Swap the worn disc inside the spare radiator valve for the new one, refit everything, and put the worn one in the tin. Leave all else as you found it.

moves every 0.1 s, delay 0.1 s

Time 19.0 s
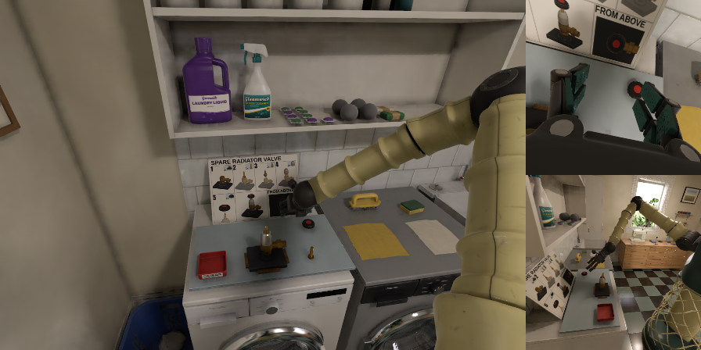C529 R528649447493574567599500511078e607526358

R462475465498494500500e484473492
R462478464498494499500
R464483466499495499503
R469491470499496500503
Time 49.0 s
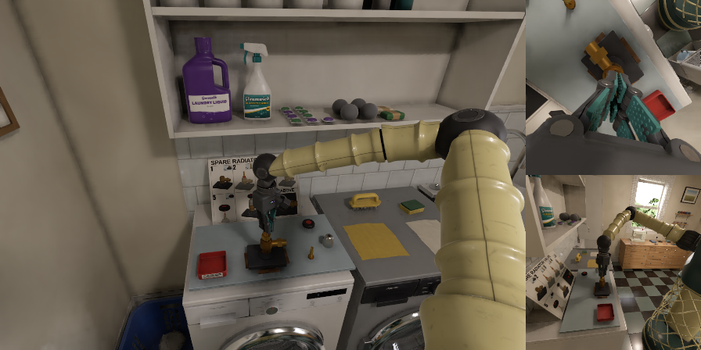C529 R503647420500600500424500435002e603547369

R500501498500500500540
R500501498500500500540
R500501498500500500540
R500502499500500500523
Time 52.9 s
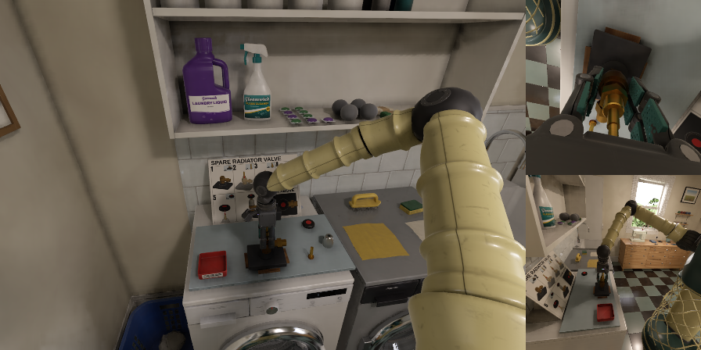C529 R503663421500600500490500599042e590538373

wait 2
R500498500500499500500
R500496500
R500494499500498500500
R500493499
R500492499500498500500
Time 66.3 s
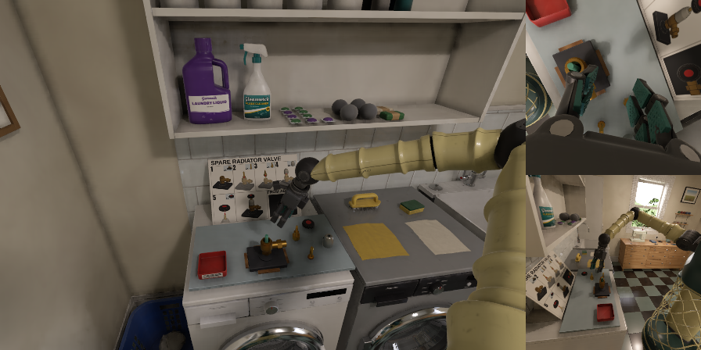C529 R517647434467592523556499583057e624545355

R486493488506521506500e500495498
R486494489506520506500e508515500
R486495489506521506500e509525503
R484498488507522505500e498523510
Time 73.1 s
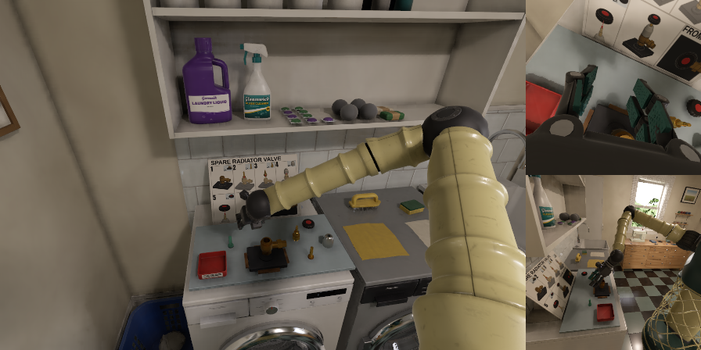C529 R490653434482576562596501528058e600547372

R555502490500510499504
R555504490500510500500
R554507489500509500500
R554509489500509499500
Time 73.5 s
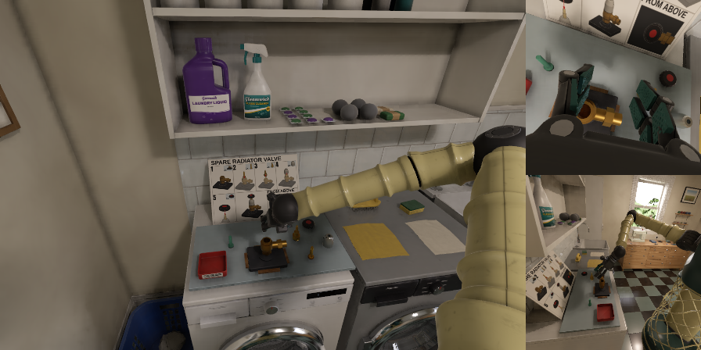C529 R514653430490576564599501514068e622555360

R553512490500508499500
R550516491500507499500
R542519492500506499505
R528520494500504499500
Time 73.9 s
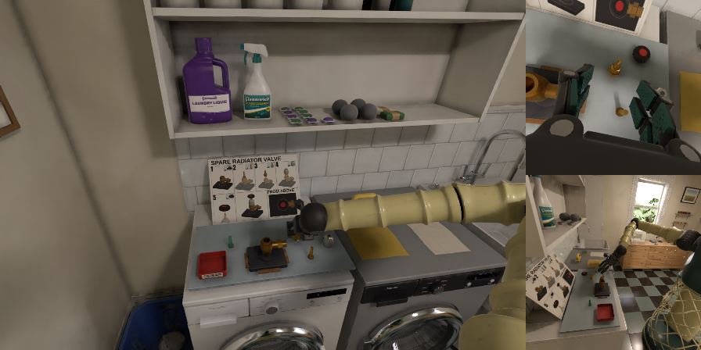C529 R537658425498576565600501503068e642574344

R515516496500503499500
R505507498500502499497
hold
R499498499500500500500
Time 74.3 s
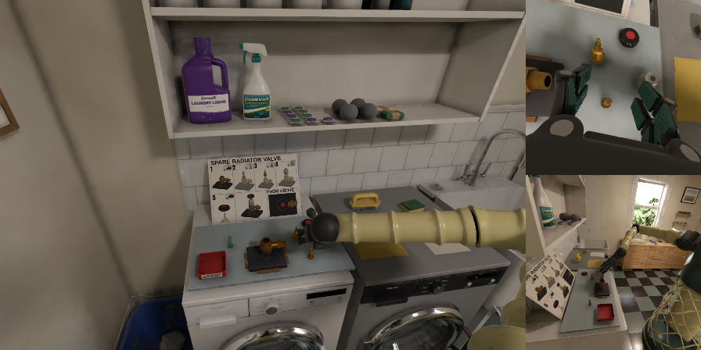C529 R545665423501577564600500498070e647583337

R499499499
hold
hold
hold
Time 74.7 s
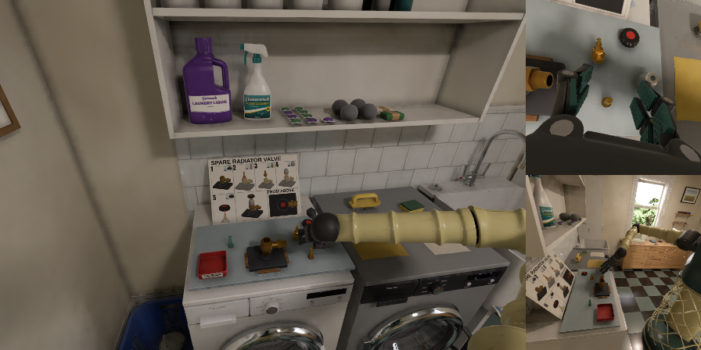C529 R545664424501577564600500498070e648583338

hold
hold
R498498499
R498498499
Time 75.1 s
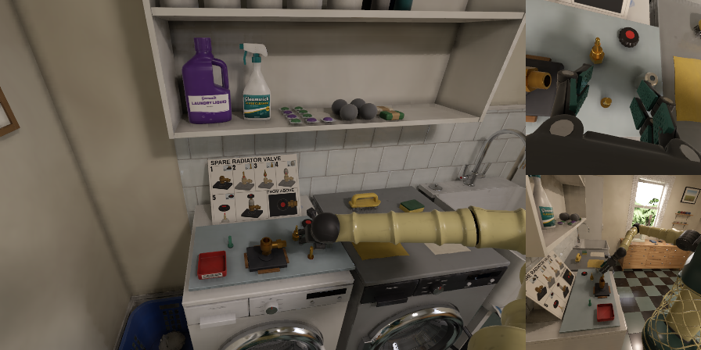C529 R545665423501577564600500498070e648583337

hold
hold
R501510500500500500487
R502520500500500500478
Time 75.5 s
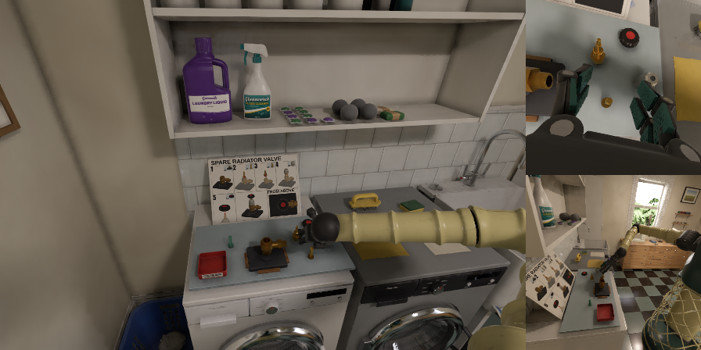C529 R545664423501577564600500498070e648583337

R501520500
R500515499
R499508499
hold
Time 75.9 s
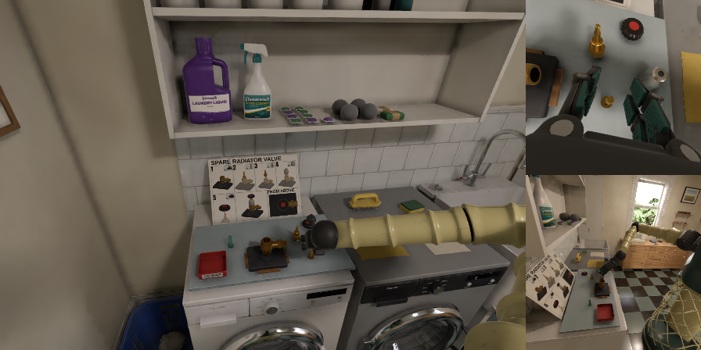C529 R546672424501577564600500498048e645580341

hold
R500499499500500500460
R500500500500500500460
R499500500500500500460
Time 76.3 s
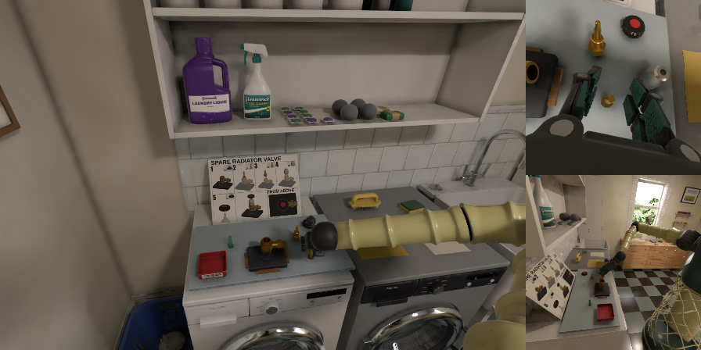C529 R546673424501577564600500498041e645579341

R499499500500500500481
hold
hold
hold
hold
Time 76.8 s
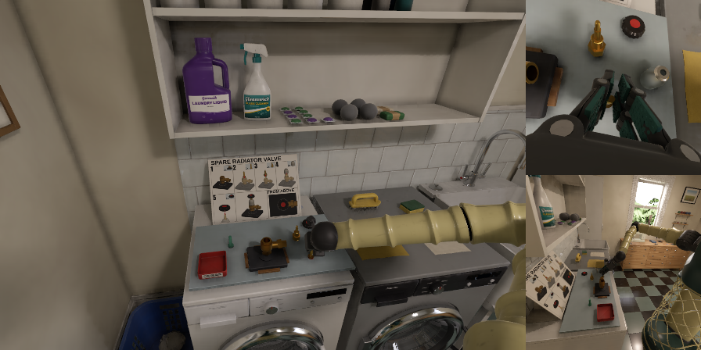C529 R546673424501577564600500498011e645579341

R498487499500499500500
R495474499500498500500
R485464498500497500500
R473459498501495500500
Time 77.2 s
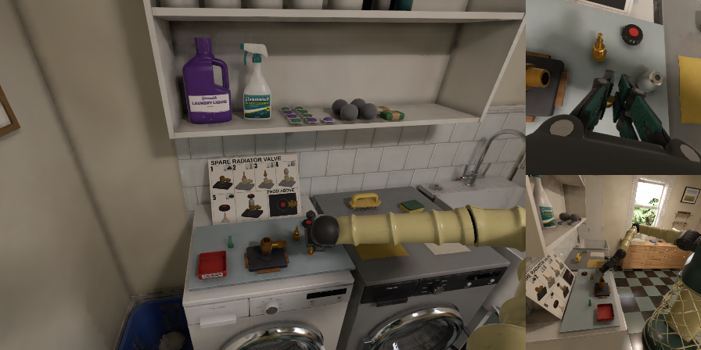C529 R545668424500577564600500500011e647582338

R463460499500493499500
R457464498500492499500
R453469498500492500500
R451474498500491500500
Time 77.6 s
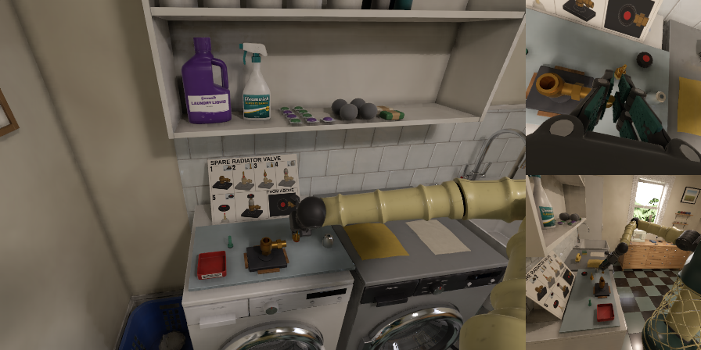C529 R527649423493576564599500511011e639569345

R451480498500492500500
R454487499500493501500
R464499499500495501500
R476509499500497500500
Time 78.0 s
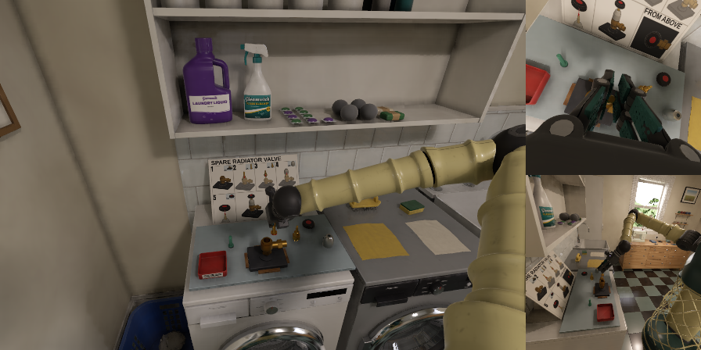C529 R509642423487576563598500521011e624551358

R488514499500498500500
R497514499
R501509499
hold
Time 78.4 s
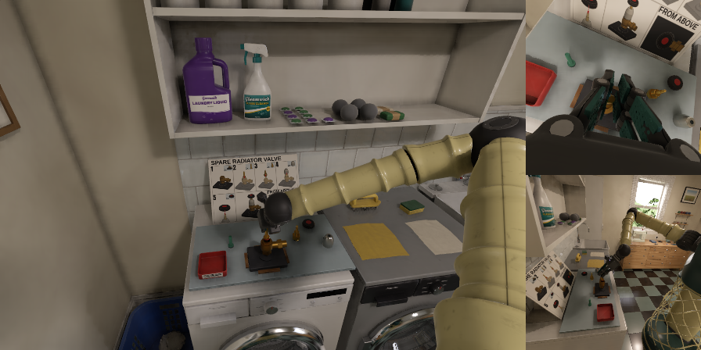C529 R503648423485577563597499524011e616549363

hold
hold
hold
R499500500
R499503500
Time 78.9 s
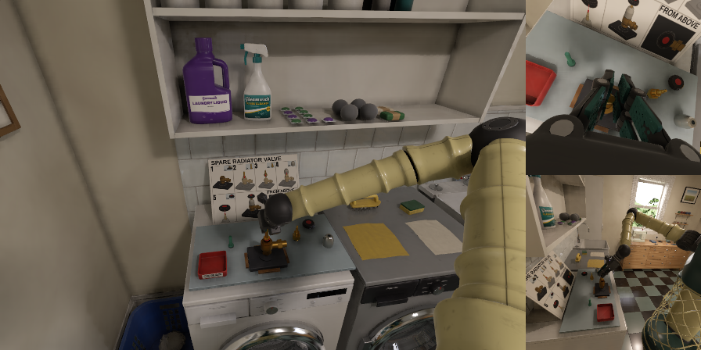C529 R503648423485576563597500524011e616549363

R499505499
R500506499
R500505499
hold
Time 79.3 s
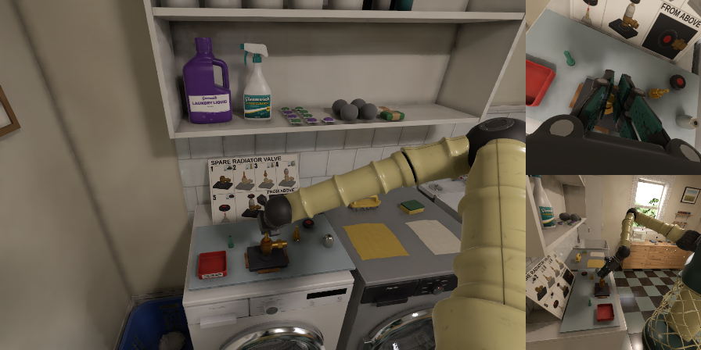C529 R502650423485576563597500524011e615550364

R499502500
hold
hold
R500506500
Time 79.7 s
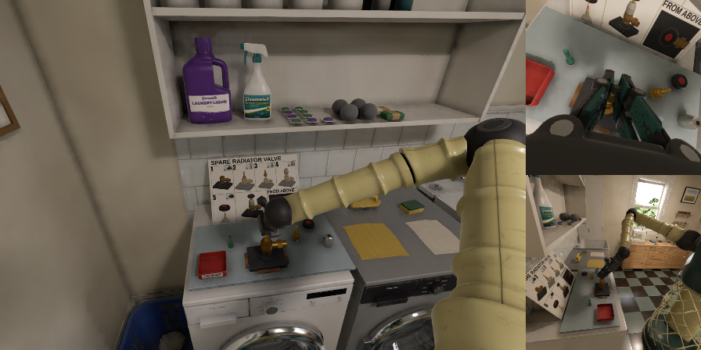C529 R502651423485577563597500524011e615550364

R500514500
R499515500
R499510499
R499504499
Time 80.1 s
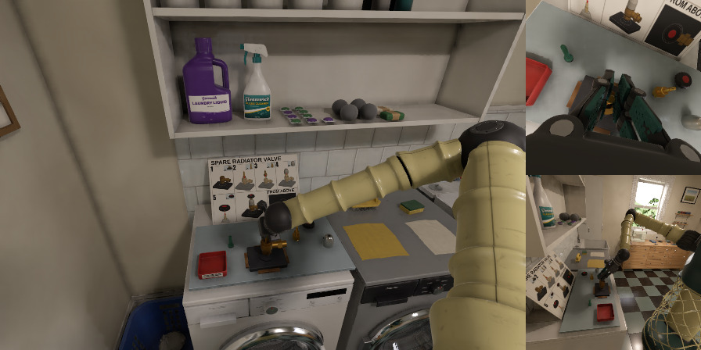C529 R503656423485577563597500524011e613552365

hold
hold
R500501500499500500537
hold
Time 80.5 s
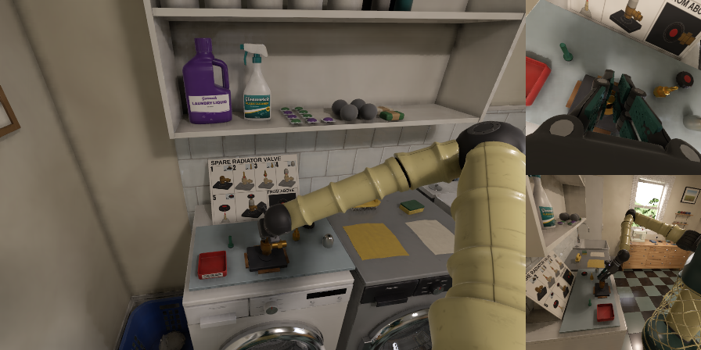C529 R502657423485576563597499524011e613552366

R499501499
hold
hold
hold
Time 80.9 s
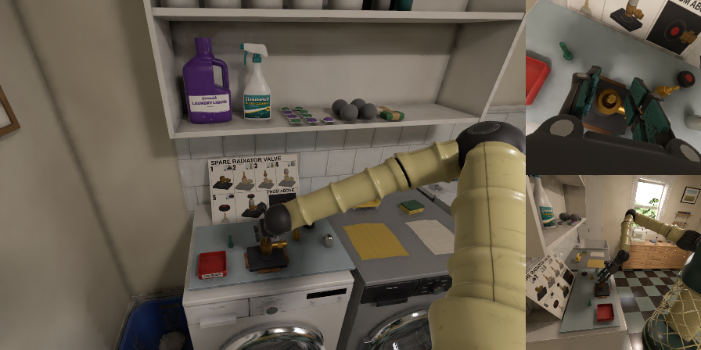C529 R502657423485577562597500524048e613552366

R500492499
R500481500
R502476502499496500504
R507479505496489499500
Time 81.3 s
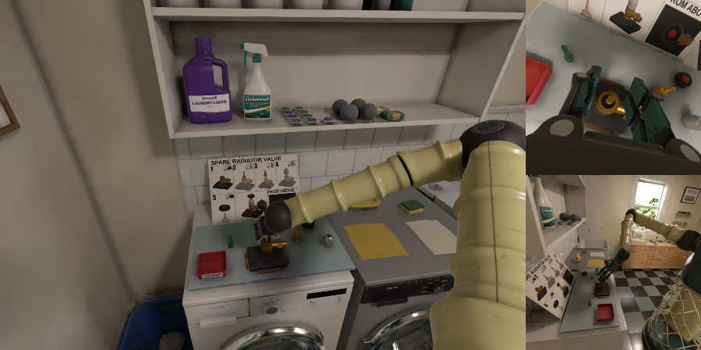C529 R503653423485577562597500524048e614551364

R512486508493483497509e525499481
R514494511492480496500e519495484
R514500512492478496500e505479488
R514501512493478496504e491462492
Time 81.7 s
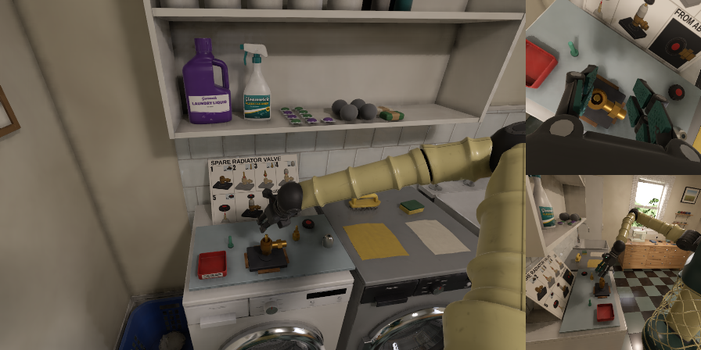C529 R507647426474583550589500546057e623549357

R513500510494480495500e485463496
R512500509495481494500
R511503508495480493500e503511502
R511504508494479493505e511529504
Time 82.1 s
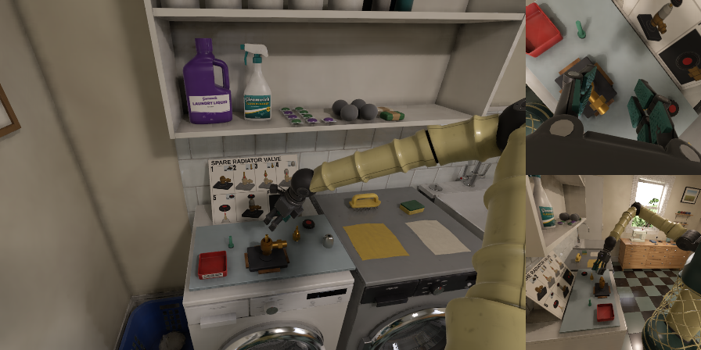C529 R513648431467589533570500572061e620537355

R513506509494476492500e511535506
R515506510495473490500e500525510
R516507511496470488504
R517509513497465486500
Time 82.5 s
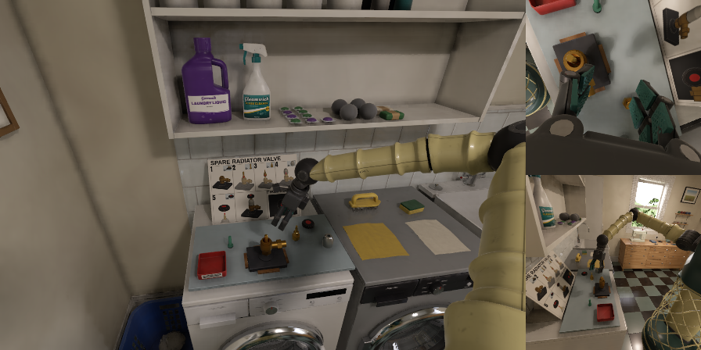C529 R519651435470595513539500592066e622550357

R519511515498462484500
R521513517501462484500
R521514516503466486500
R518515513503475490500
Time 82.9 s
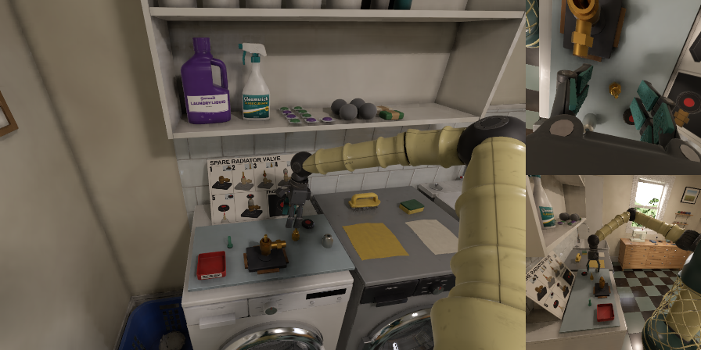C529 R528656441489599498484500599070e612549364

R513514509502484493500
R508509505501492496500
hold
hold
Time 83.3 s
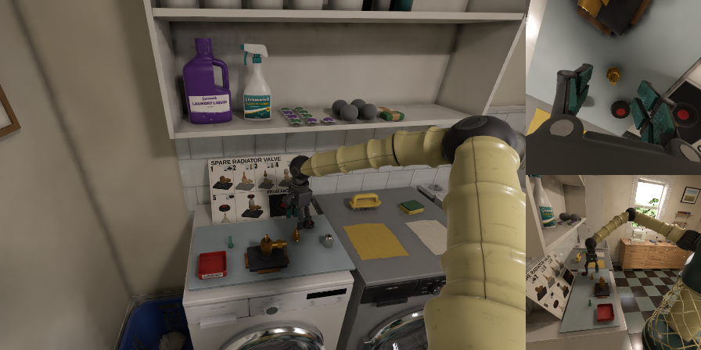C529 R534661446500600499459501591070e608550368

hold
hold
R499512499501500500497
R500525500501500500490
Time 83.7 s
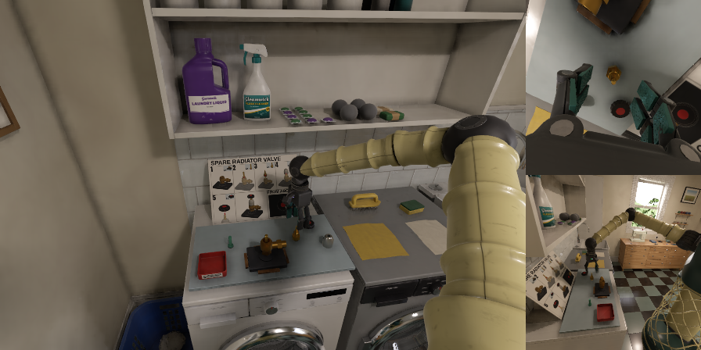C529 R534661446500600500458501591070e608550368

R500534500
R500535500
R500528499
R499518499
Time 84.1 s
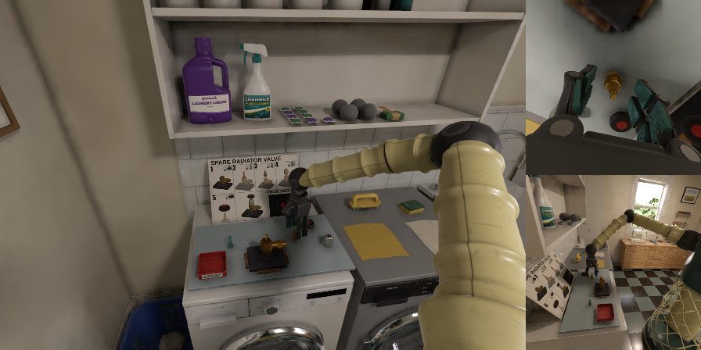C529 R535675446500600500458500591060e604554371

R499508499
R499502499500500500505
hold
R500499499500500500460
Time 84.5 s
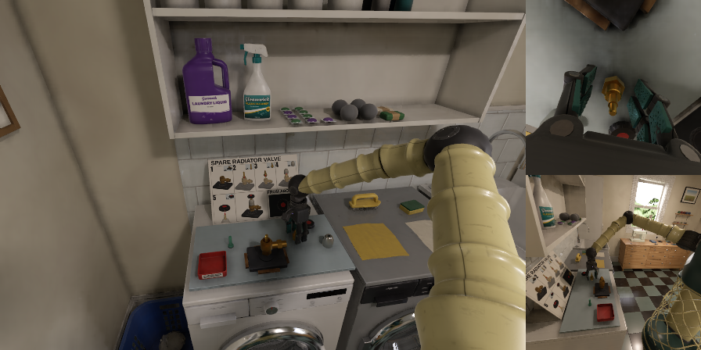C529 R534680446500600500458500591061e603556373

R500499499500500500460
R500499499500500500460
R499499500500500500461
hold
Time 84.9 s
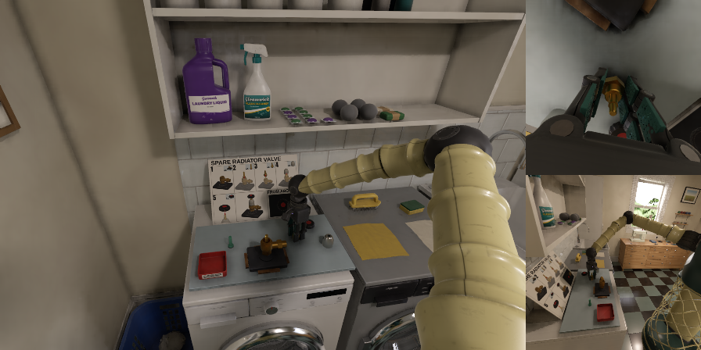C529 R535680446500600500458500591030e603556373

hold
R500499499
hold
hold
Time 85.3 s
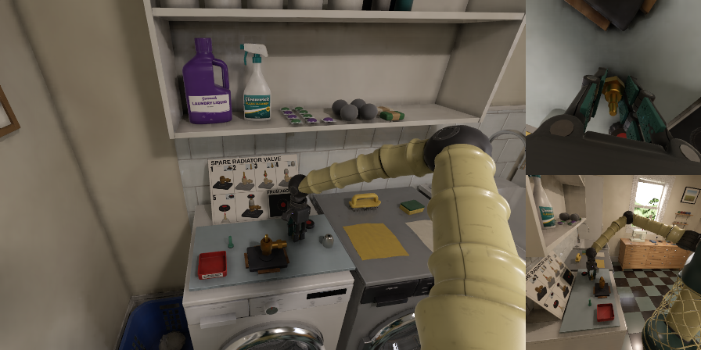C529 R535680446500600500458500591030e603557373

hold
R498489499500497500500
R496478497500492500500
R491470492500483500500
R486467487500474500500
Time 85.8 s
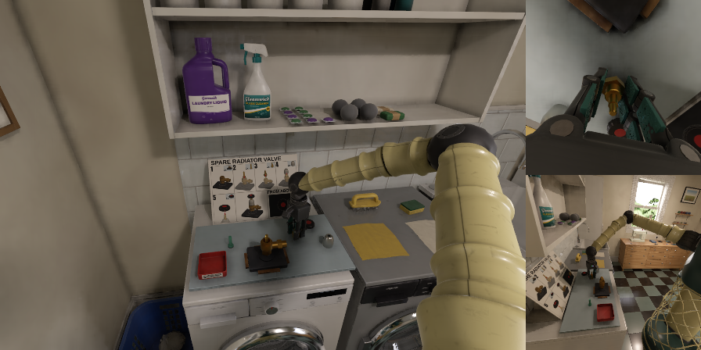C529 R534676445500600500453500588030e605555371

R482467485500468500500
R480470484499464500500
R480474484499462499500
R479475484500461500500
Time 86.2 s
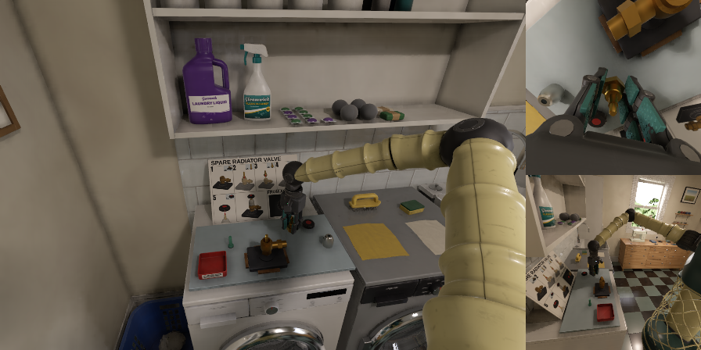C529 R527662440500600500418500557030e608551369

R479476483500461500500
R479477482499461500500
R477478481499461500500
R477479480499462500500
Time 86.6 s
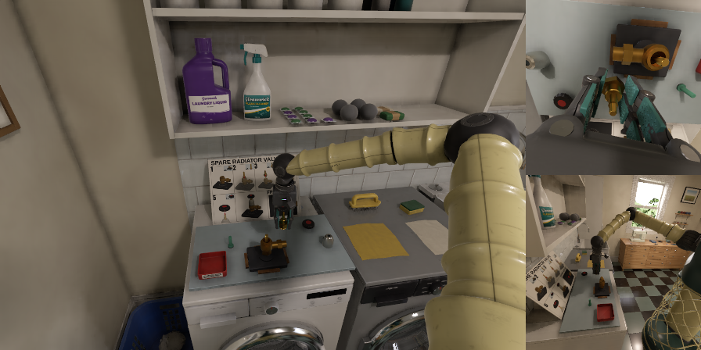C529 R518652433500600500400500500030e608548368

R475481479500465500500
R475484479500469500500
R479494483500476500500
R485504488499484500500
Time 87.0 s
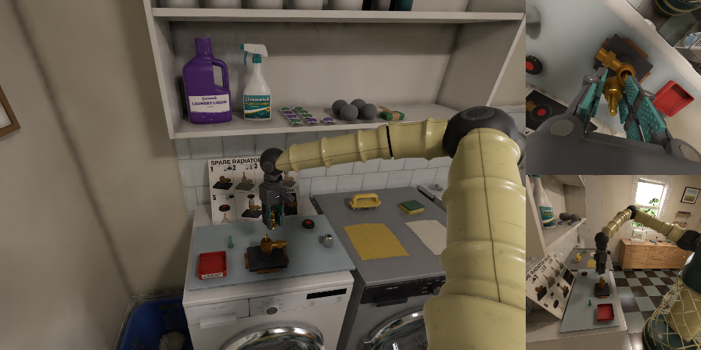C529 R507644424500600500415500448030e605545368

R492511494499492500500
R498514498
R500509499
hold
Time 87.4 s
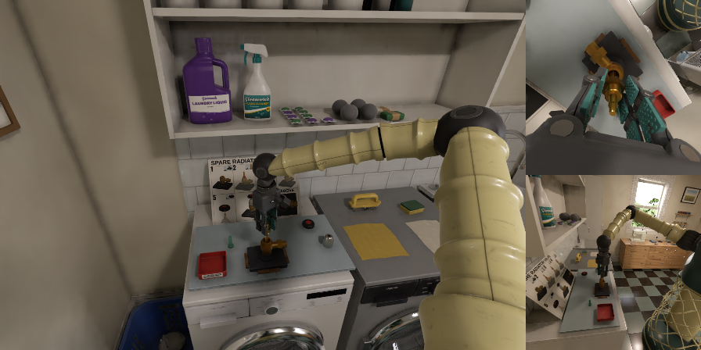C529 R503648420500600499424500435030e602546370

hold
R499501499
R499505500
R500506500
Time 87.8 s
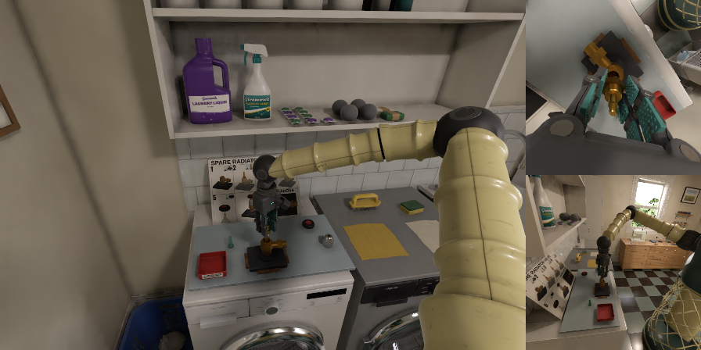C529 R503649421500600500423500436030e602546370

R500505499
R500502499
R499500499
hold
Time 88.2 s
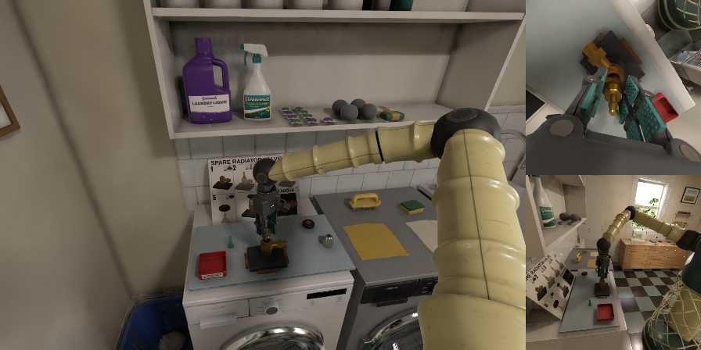C529 R503651420500600499423500436030e602547371

hold
R500505500
R500511499
R499513499
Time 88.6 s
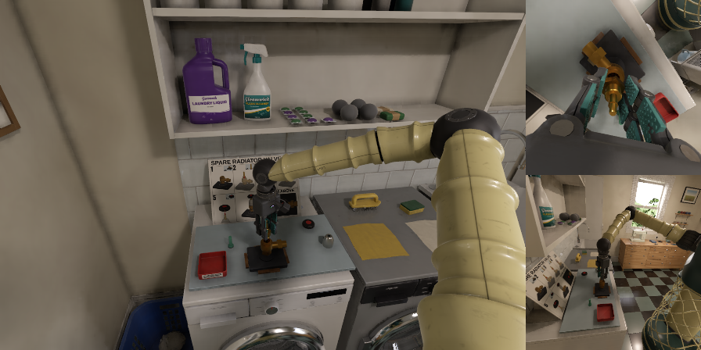C529 R503652421500600500423500436030e601547371

R499512499
R500507499
hold
hold
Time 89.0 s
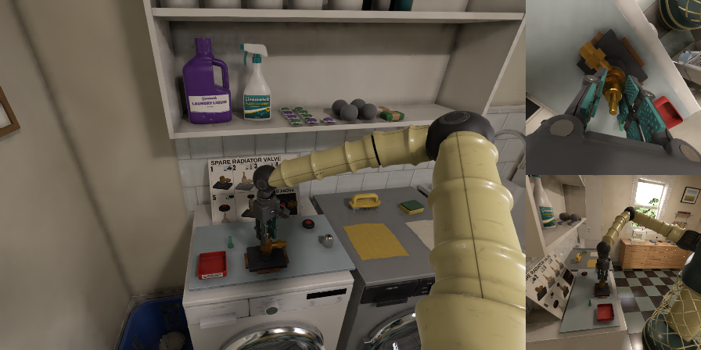C529 R503657421500600500423500436030e600549372

R500502500501521500500
R499502500501543500500
R499502500501551500500
R499502500501551500500
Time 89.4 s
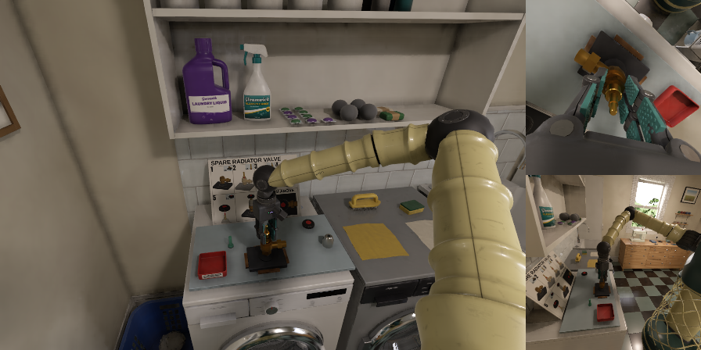C529 R503657421500600500407500463030e599548372

R499502500500551500500e493490500
R499502500500551500500
R499502500501551500500e483477499
R499502500501552500500e480473498
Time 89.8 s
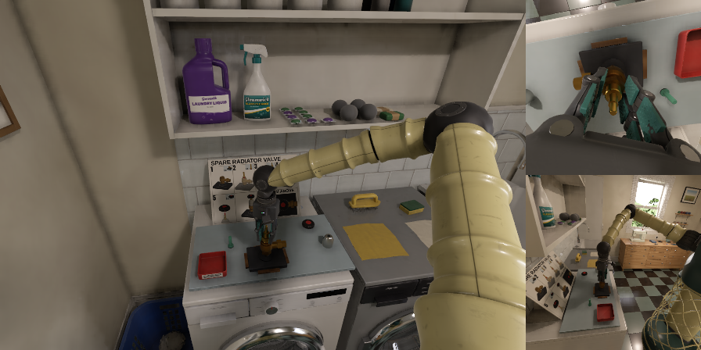C529 R503657421500600500408500539030e597544372

R499502500501552500500
R499501500501551500500
R499501501500551500500
R499501501500552500500e485484499
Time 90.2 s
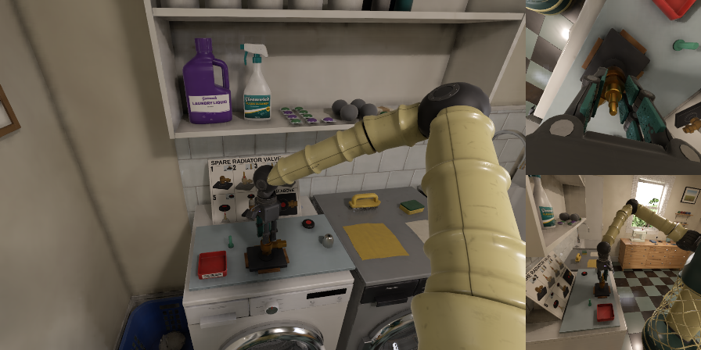C529 R503657421500600500462500593030e591534371

R499501501501553500500
R499501501501554500500
R499501501501554500500
R500501502501553500500e478480497
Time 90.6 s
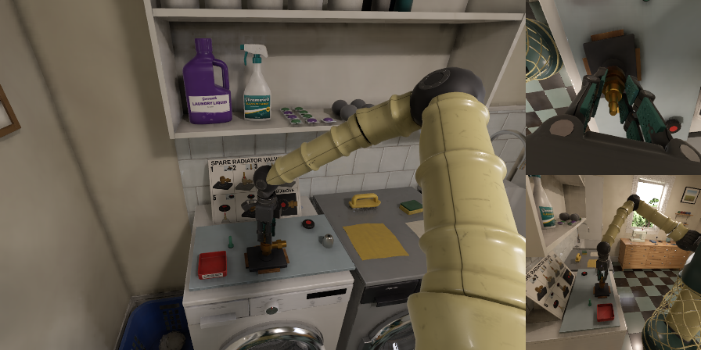C529 R503658421500600499531501595030e585528371

R500501502501553500500
R500500502501551500500e482485497
R500500502501546500500
R500500502501545499500
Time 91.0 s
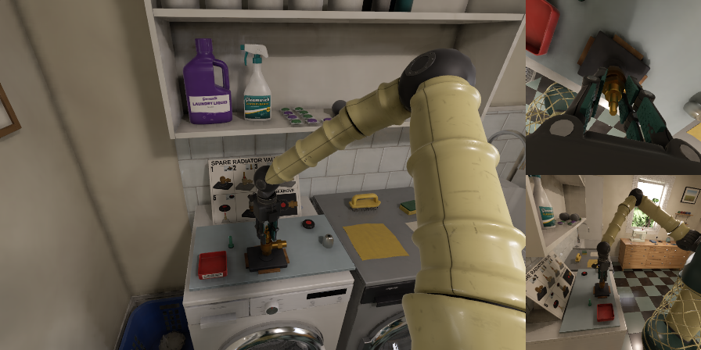C529 R503658421499600499594501534030e577520369

R500500502501550499500
R500500502501554499500
R501500502501556499500
R501499502501556499500
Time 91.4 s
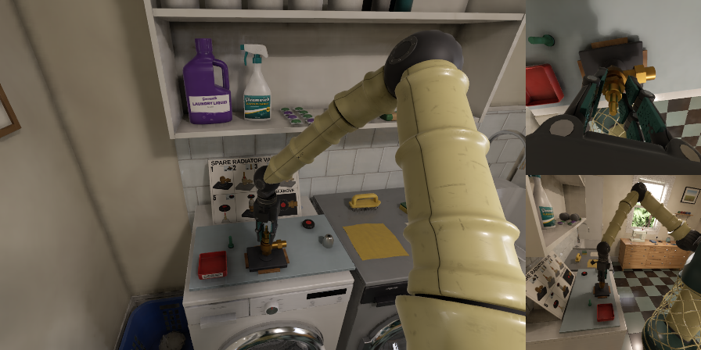C529 R503658421499600499592500461030e567513368

R501499502501556499500e457480491
R501499502501556499500
R501499502501556499500
R501499502501551499500
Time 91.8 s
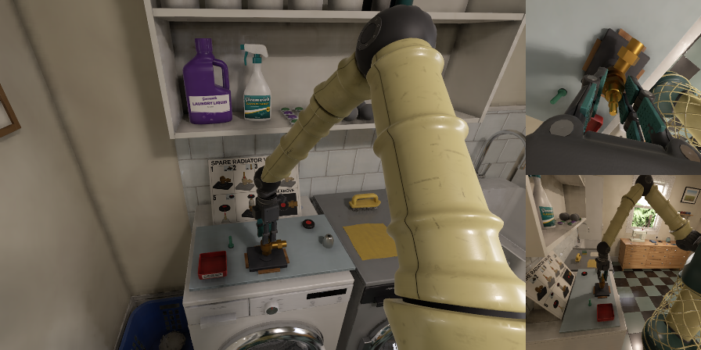C529 R503658420499600499541500409030e551505364

R501498502501531499500
hold
hold
R501498502501500499518
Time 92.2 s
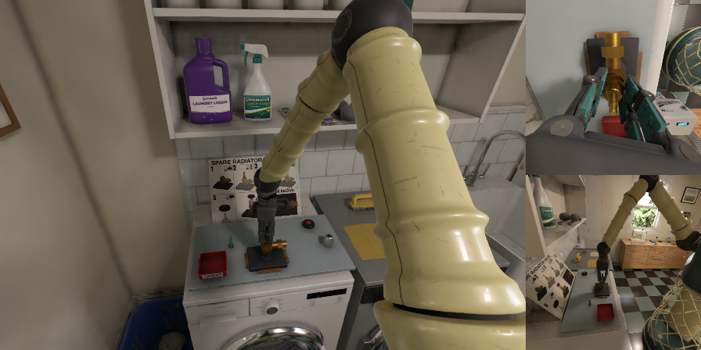C529 R503658420499600500483499401030e541502362

R501499502
hold
hold
hold
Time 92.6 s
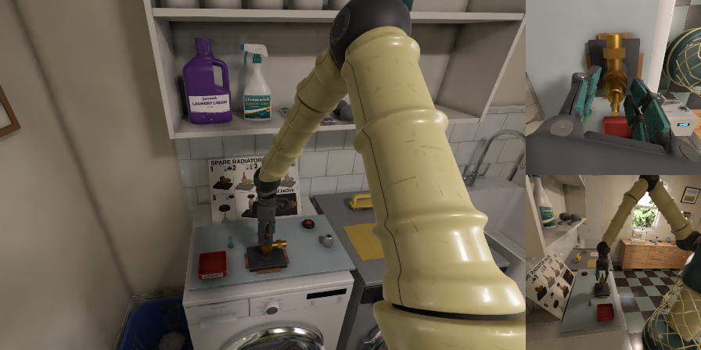C529 R503658421500600500483500401048e540502362

R500499499500485500500
R500499499499462500500e525507505
R500499499499448500500
R500499500500444500500
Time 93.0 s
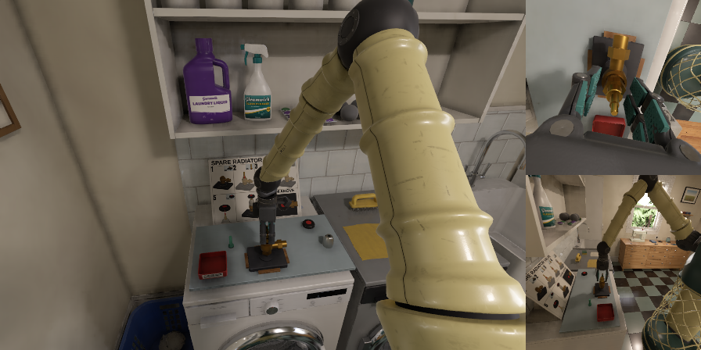C529 R503658421500600500511500401048e546503363

R499499499500444500500
R499499499500444499500
R499500499500444500500e535520508
R499500499499444500500
